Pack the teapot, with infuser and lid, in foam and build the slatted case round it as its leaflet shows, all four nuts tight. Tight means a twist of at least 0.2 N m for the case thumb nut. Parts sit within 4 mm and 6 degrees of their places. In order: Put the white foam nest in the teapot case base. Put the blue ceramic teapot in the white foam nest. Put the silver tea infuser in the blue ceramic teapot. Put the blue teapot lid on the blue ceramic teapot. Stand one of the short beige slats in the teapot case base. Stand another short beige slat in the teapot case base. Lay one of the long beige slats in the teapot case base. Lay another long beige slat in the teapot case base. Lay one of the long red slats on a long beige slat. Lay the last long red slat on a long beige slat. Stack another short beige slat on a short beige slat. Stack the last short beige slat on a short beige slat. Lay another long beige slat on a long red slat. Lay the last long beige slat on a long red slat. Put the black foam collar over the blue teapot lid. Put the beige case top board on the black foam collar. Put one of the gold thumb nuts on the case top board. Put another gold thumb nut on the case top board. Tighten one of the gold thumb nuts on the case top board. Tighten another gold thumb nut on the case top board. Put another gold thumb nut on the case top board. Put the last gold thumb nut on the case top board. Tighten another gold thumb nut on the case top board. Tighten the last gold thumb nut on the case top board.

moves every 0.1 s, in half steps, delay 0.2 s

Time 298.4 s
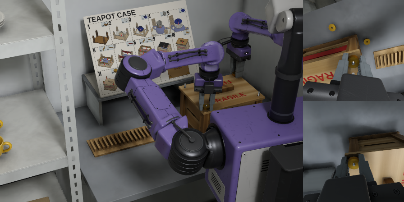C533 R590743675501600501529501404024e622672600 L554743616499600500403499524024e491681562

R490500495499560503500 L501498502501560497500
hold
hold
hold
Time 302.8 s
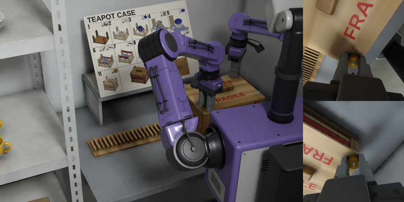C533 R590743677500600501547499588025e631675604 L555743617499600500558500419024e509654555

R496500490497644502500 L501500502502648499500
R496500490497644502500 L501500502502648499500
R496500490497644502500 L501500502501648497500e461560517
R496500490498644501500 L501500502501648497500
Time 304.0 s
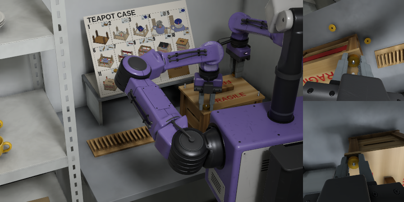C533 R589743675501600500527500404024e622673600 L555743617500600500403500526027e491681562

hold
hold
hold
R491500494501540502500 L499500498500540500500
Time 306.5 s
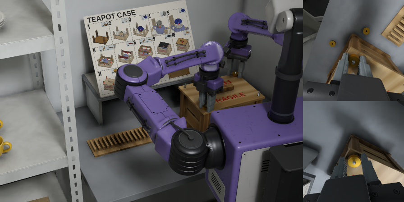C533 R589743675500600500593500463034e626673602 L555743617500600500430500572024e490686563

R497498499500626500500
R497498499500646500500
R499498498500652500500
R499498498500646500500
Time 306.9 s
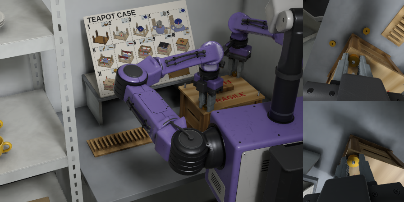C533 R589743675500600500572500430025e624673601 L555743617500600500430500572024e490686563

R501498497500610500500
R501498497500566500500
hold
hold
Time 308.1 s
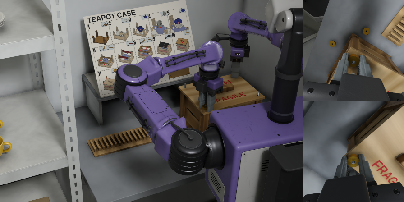C533 R588743675500600501480501402025e620673599 L555743617500600500431500572024e490685563

hold
hold
R500500496500502500514 L497500499500500500515
R500500496500502500510 L497500499500500500510
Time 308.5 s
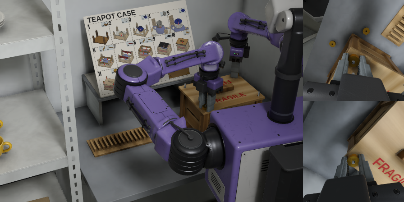C533 R588743675500600501476501403024e620673599 L555743617500600500431500572024e490685563

R500498496
hold
hold
hold
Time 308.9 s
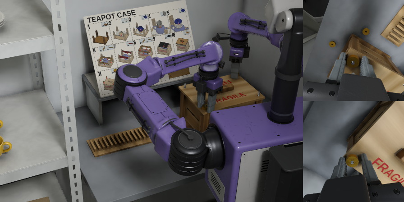C533 R588743675500600501475501403034e620672599 L554743617500600500431500572034e490686563

R501466497500498500500 L498470497500492500500e500486496
R499434491500494500500 L493442497499482498500e498472489
R496410474500482500500 L486430497498468497500
R493410455500468500504 L479438497498458497504
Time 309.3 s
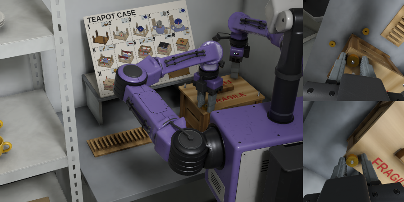C533 R588740675500600501476501403034e620670598 L554741617501600500428501570034e490684562

R490430438500456500500 L476458496497452495500
R488454432500450500500 L476474496497448495500
R486476429499448498500 L476486499496448493500
R485490427497448499500 L477494500496446493500
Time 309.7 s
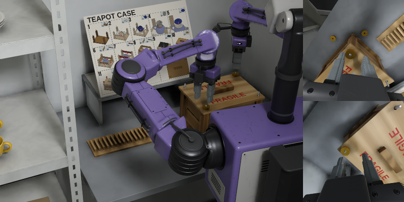C533 R587728667500600501495501400038e622660592 L551732616503600499414503551038e489679559

R485494427497446499500e516448457 L477500500496448493500e481494481
R486496424498446501500e521452458 L478502499499446494500e479496482
R487496426500446500500 L477502498499446494500
R487498426500448500500 L477502498499446494500
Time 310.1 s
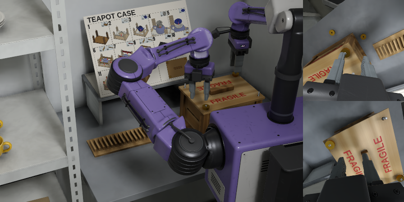C533 R585726656500600501523501403038e623651584 L547732616507600498403508525038e486677556

R487500426499448498500 L476504499500448493500
R487502426499448498500 L477510500500448493500
R487506426499446498500 L477518500500448493500
R487506426500446500500 L477530500501448494500
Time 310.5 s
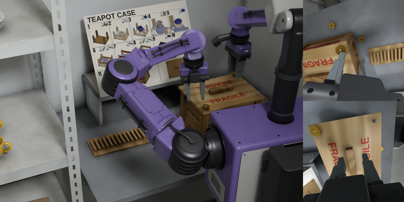C533 R583726644500600501550501413038e626645578 L544732616511599501401511496038e482676553

R487508426498446501500 L478550502501448494500e475516483
R487508426498448501500 L480574503501452494500e475530490
R488510427497448499500 L485606502501466494500
R488510427499448498500 L488632500501480497500
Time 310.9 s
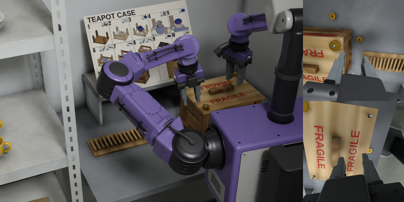C533 R581727633499600501572501431038e629641572 L540739616514599505406514469038e479678550

R488514427500446500500 L494648499
R488518427500446500500e524488485 L496650498e496568519
R488530427500446500500 L499634498
R484544430500448500500 L500608500
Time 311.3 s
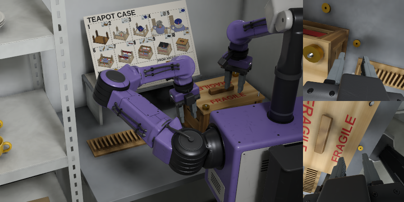C533 R579729622500600501589501454038e632638569 L539760616514599506409515461038e477686552

R485572434499452498500 L500570500
R486598440497458499500 L500538500
R492624453497468499500
R494638468498478501500
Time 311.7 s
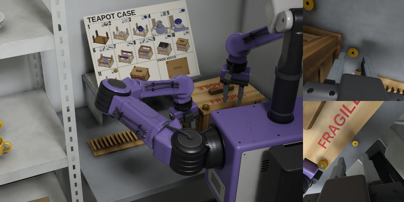C533 R577736612500600501597500477038e633637568 L539773616514599506409515461038e478692554

R497648483e440550552
R497648492501494502500e437560554
R498632497
R499608498
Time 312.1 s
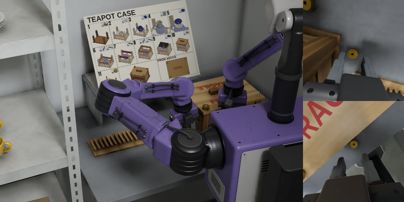C533 R576761607500600500599500489038e624645577 L539774616514599506409516461038e478693554

R500568500
R500538500
hold
hold
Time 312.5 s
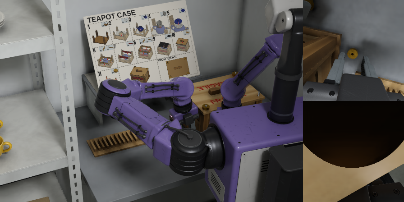C533 R576774607500600500599500489038e617652581 L539775616514599506409516461038e478693554

hold
hold
R506508501 L504516502500498500500
R509518504500498500500 L507532503
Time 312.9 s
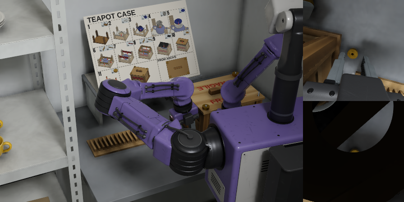C533 R576775607500600500599501489038e617652581 L539774616514599506409516461038e478693554

R511526503 L509542504
R508530502 L509538504
R504530502 L506528501
R503530501 L504518500502500499462
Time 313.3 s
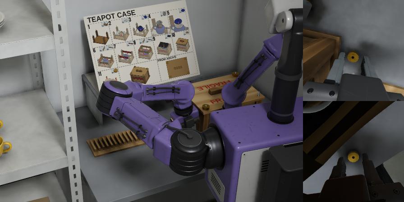C533 R577777607500600500599500490038e617653582 L540779616514599506410515460038e479695556

R500526500
R500518500 L502504499
hold
hold
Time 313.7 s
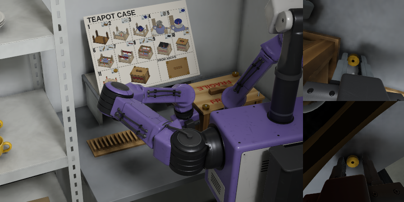C533 R577782608500600500600500490038e615656584 L540781617514599507410516460026e479696556

hold
R500500500500500500462
hold
hold
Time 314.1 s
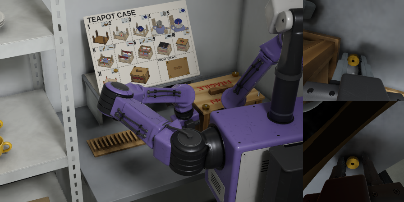C533 R577783608500600500600500490031e614656584 L540781617514599507410516460026e479696556

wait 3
R501468502 L503470498e498490497
R501432502 L504436500e494474490
R500390504 L503394501e492454484
R502366503 L500370500e492442479
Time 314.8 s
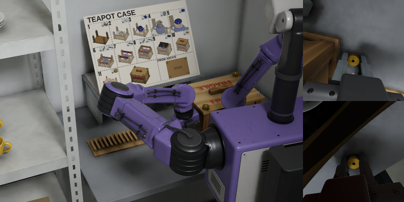C533 R577781608500600500600500490026e616654583 L541780616515599507410516460026e479695556

R507354507499502498500 L500356500e496436479
R515348517 L502346503e502430480
R528352530497504499500 L504348510498498501500e509432485
R536358543498506501500 L501354521498492501500e517436489
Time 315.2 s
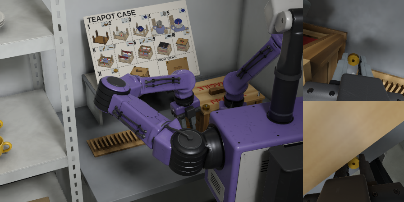C533 R578761609500600501599500490026e626644576 L540761617515599508410517460026e478686552

R552376560500510500500 L501374547498480501500
R567398576499512498500 L500400575498466501500
R583428595499516498500 L503430599500456500500
R595454606499516498500 L504456613500450500500
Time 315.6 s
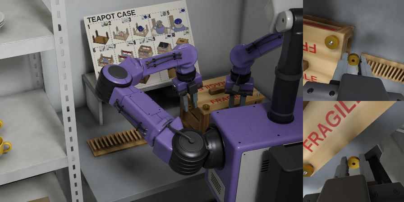C533 R584740615499600500599501486026e639638572 L541739620514599508412516455026e482677553

R599476613500518500500e550516535 L503478618502448499500
R597494609502516499500e543522542 L502494617503450501500
R581516588502514499500 L501514603503456501500
R560532566502510499500 L503530583503464501500
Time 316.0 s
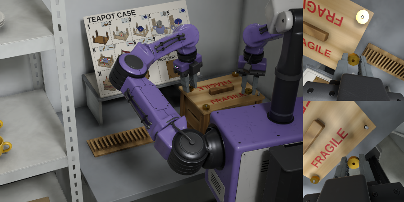C533 R597732631499600500597501478026e647640576 L541732637512599510426515434026e494674561

R537532540 L501532554503476501500
R517520520502504499500
hold
L498502501
